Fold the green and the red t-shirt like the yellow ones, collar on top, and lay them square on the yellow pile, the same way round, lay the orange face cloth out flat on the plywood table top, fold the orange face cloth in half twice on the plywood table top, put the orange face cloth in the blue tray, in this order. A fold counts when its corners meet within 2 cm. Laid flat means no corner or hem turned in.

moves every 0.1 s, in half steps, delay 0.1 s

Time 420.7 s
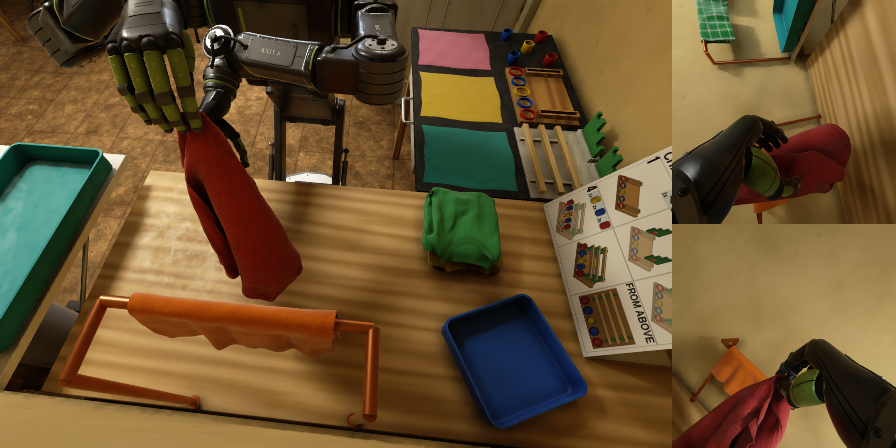C559 R458569329515582444521442421000t516547621i521559626m504554624r488551621l472553609e384583398 L450625355542560432585500553059t515490624i521416625m504416625r487416622l472413610e523588379

L524506470495526497500
L520506468497524498500
L517506466498522499500
L514506466497518500500
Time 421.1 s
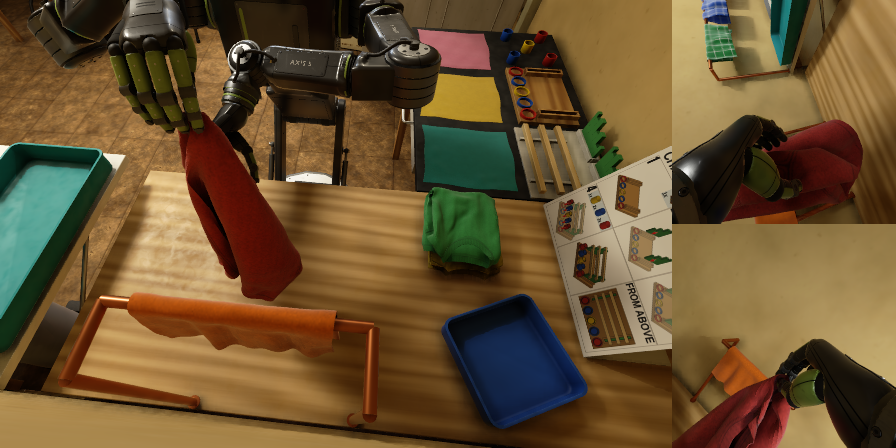C559 R458569329515582444521442421000t516547621i521559626m504554624r488551621l472553609e384583398 L454626347530558424593499537061t515491624i521415625m504415625r487415622l472412610e536590380

L511504471499512502500
L507502480500508500500
L504500491
hold
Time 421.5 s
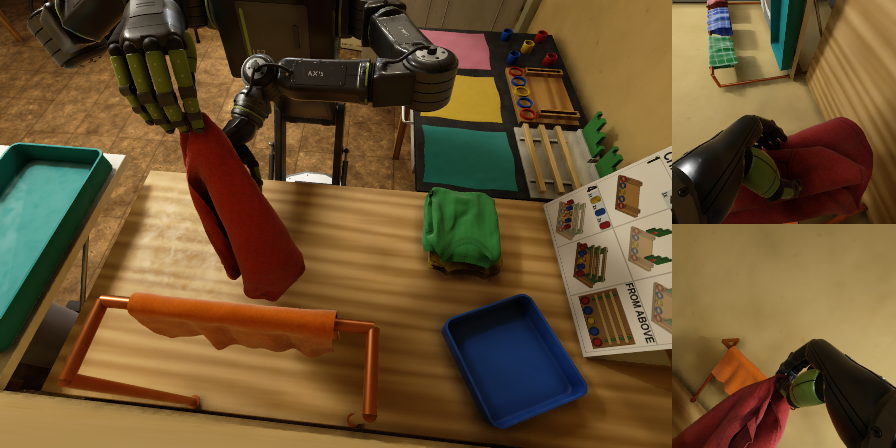C559 R458569328515582444521442421000t516547621i521559626m504554624r488551621l472553609e384583398 L455627342525557422595500531061t515491624i521415625m504415625r487415622l472412610e542592381

hold
hold
hold
hold
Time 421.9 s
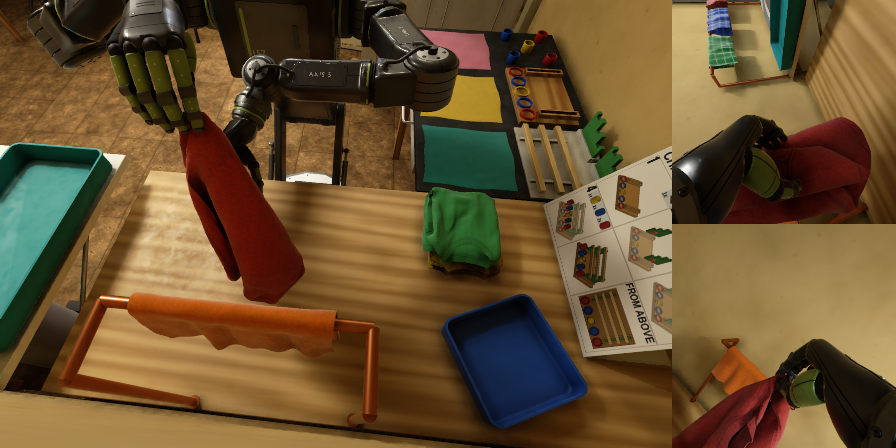C559 R458569329515582444521442421000t516547621i521559626m504554624r488551621l472553609e384583398 L455627342525557422595500531061t515491624i521415625m504415625r487415622l472412610e542592381

L498498503
hold
hold
hold
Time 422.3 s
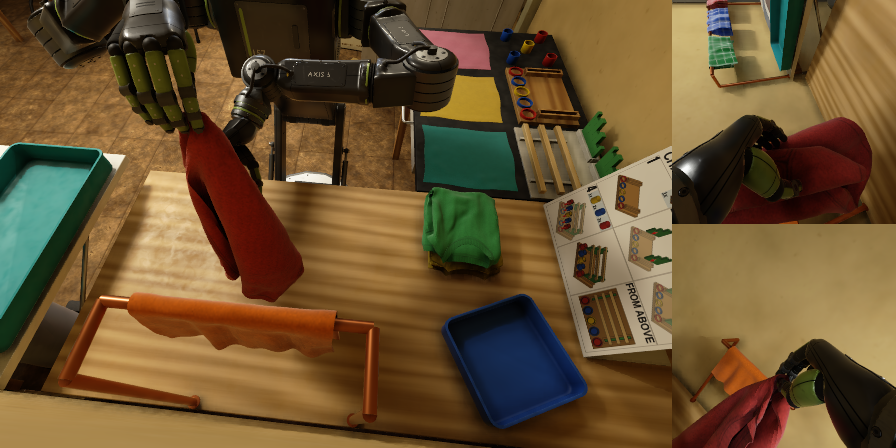C559 R458569329515582444521442421000t516547621i521559626m504554624r488551621l472553609e384583398 L455627342525557422595500531061t515491624i521415625m504415625r487415622l472412610e541592381

hold
hold
L504498498
L510496493
L514498490e514494505
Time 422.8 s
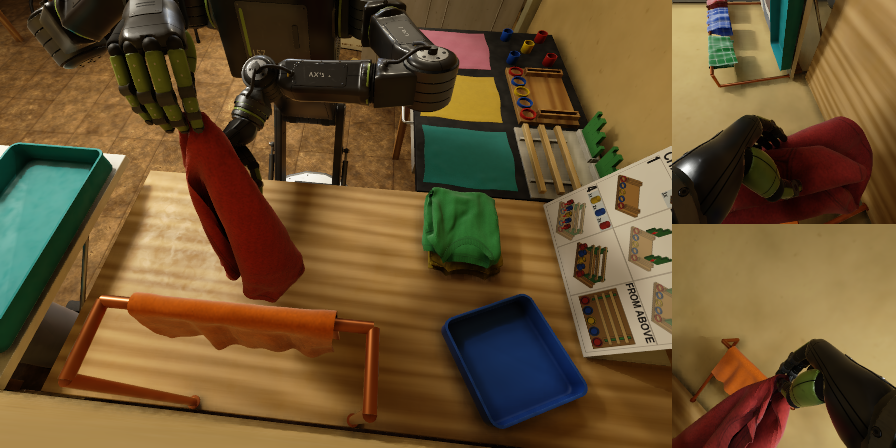C559 R458569329515582444521442421000t516547621i521559626m504554624r488551621l472553609e384583398 L456627341525557422595500531061t515491624i521415625m504415625r487415622l472412610e542592381

L514498490
hold
hold
hold
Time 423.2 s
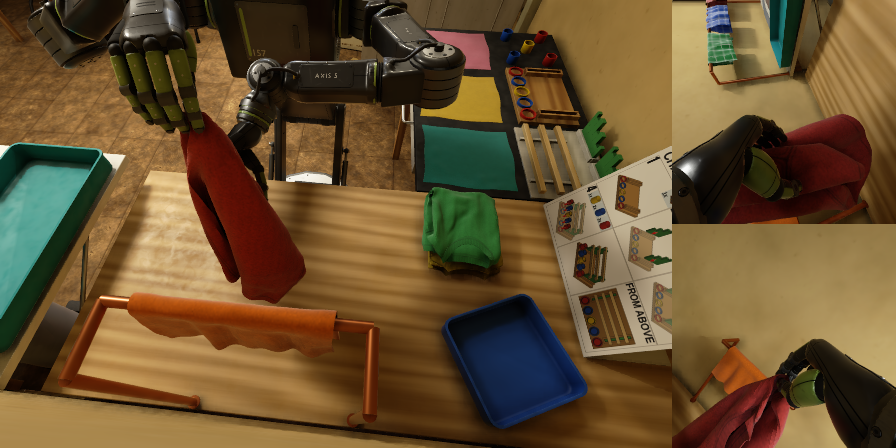C559 R458569329515582444521442421000t516547621i521559626m504554624r488551621l472553609e384583398 L458627339525557422595500531061t515491624i521415625m504415625r487415622l472412610e544591382

hold
Lt500494500i500503500m501501500r500506500l500507500
Lt501484499i500508500m501504500
Lt501474496i500513499m500507499
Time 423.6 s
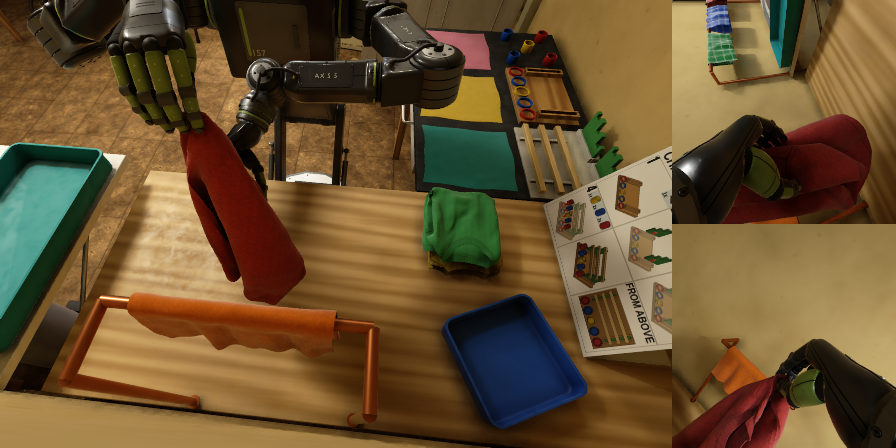C559 R458569329515582444521442421000t516547621i521559626m504554624r488551621l472553609e384583398 L458627339525557422595500531054t515486624i521418625m504416625r487419622l473418610e544591382

Lt501476495i500513498m500509498r500505500l500503499
Lt501478494i499514498m500511498r500507500l500506500
Lt501490498m500509499r500509500l500508500
Lt501489497i500510498m500509499r500508499l500508500
